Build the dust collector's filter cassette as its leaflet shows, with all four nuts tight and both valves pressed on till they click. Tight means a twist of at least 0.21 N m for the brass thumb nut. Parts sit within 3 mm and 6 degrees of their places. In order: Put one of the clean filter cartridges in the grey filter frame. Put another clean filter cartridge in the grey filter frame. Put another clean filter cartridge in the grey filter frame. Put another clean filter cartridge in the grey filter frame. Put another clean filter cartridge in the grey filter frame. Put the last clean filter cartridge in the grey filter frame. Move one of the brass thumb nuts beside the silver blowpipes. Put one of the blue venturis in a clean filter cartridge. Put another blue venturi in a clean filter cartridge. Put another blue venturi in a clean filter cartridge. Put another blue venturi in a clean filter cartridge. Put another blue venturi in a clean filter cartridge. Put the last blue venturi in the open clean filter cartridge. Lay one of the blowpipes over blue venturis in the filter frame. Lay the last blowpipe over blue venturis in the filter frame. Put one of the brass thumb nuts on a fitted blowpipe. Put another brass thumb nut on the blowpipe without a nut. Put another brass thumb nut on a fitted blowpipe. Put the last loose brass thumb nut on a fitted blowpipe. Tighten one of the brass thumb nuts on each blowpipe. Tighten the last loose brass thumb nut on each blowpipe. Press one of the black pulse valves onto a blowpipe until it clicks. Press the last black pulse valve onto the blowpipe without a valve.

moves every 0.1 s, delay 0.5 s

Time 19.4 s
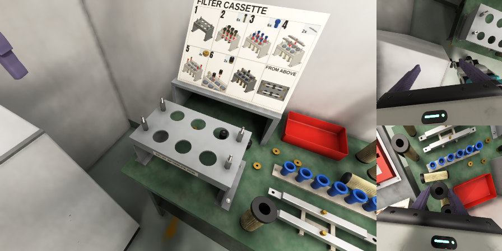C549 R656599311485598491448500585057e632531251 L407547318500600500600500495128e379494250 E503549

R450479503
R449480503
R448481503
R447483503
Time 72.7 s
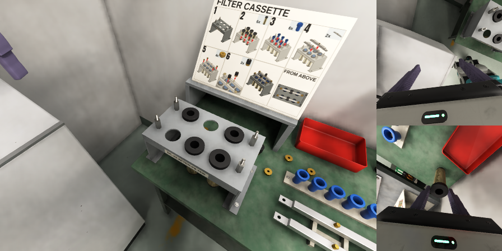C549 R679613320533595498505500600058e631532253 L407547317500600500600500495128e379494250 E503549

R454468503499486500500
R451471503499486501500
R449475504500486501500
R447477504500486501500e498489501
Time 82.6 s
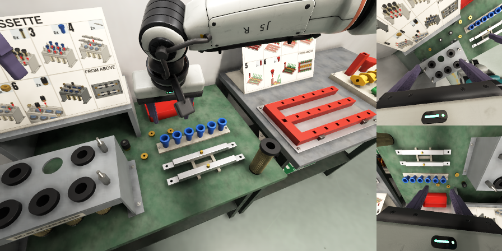C549 R488589331493595532402500480070e565510294 L407547317500600500600500495128e379494250 E503549

R545502496498502499500
R550503495497502499500
R552504495497502499500
R553504495497502499500
R553504495497503499500e542502481
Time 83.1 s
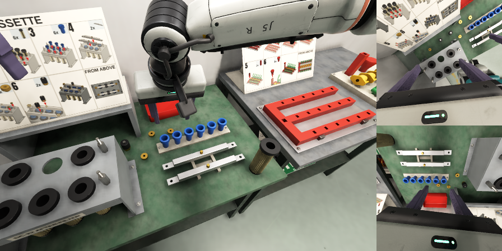C549 R491589330493595531402500480070e567510294 L407547317500600500600500495128e379494249 E503549

R552504494496503499500e540502478
R551505494496502499500e538506477
R552507494497502499500e537509475
R552508495497503499500e535510474
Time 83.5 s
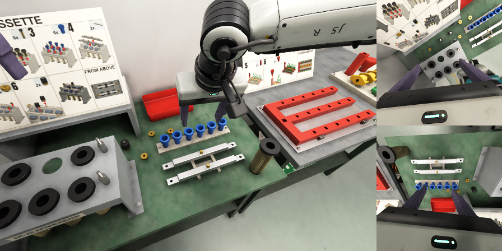C549 R512590328495596528402500483084e586511290 L407547317500600500600500495128e379494249 E503549

R551509495497503499500e530511474
R546513495497502499500
R539516496497502499500
R524517498
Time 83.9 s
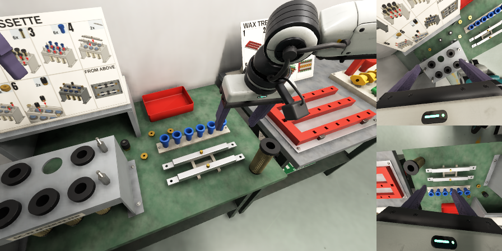C549 R534592326496597524401500486084e604513280 L407547317500600500600500495128e379494250 E503549

R510517499
R502510500
R500503500
hold
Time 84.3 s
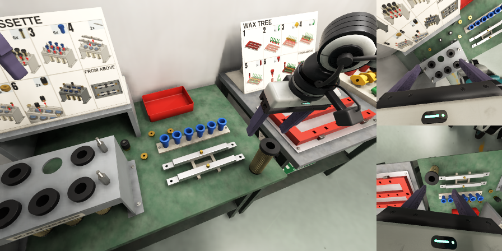C549 R556596324497598520401500489084e619518268 L407547317500600500600500495128e379494250 E503549

hold
R499510500
R499519500
R499522500
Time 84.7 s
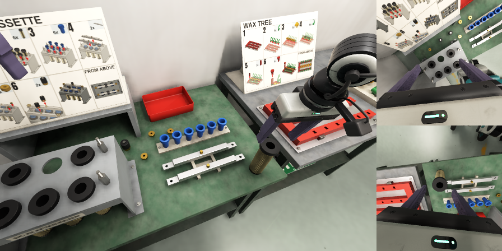C549 R563603323498598518400500491084e622522265 L407547317500600500600500495128e379494249 E503549

R500519499499500500460
R500513500500500500460
R500508500500500500460
R499503500500500500460
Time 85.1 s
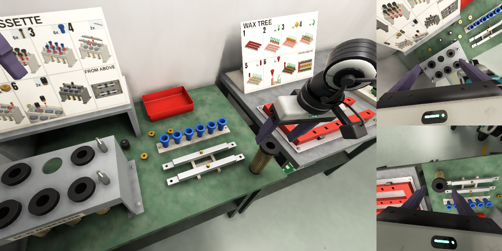C549 R563606323499598518400500491084e622522266 L407547317500600500600500495128e379494250 E503549

R499501500500500500460e500497500
R500501500500500500490e500498500
R500501500500500500490e500499500
R500501500500500500490
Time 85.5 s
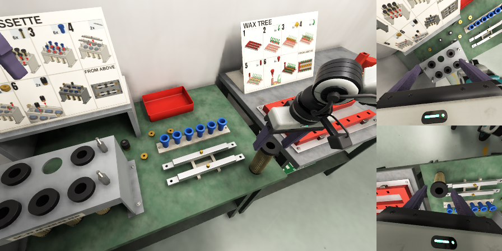C549 R562613323499598518400500491068e621525268 L407547317500600500600500495128e379494249 E503549

hold
hold
hold
hold
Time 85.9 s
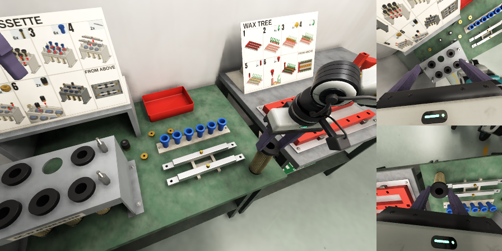C549 R562613323499598518400500491057e621525268 L407547317500600500600500495128e379494250 E503549

R500490499
R500478500
R500467501
R500463500
R500467500
R500474500
R500486500e499493498
R500495500e499495499
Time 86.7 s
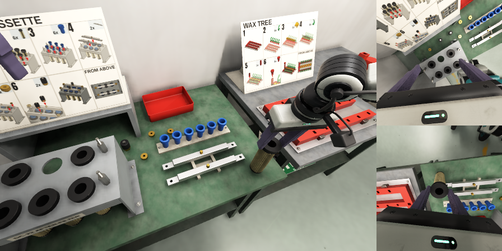C549 R562609323499598518400500491057e621524267 L407547317500600500600500495128e379494249 E503549

hold
hold
B500500501
B500500506
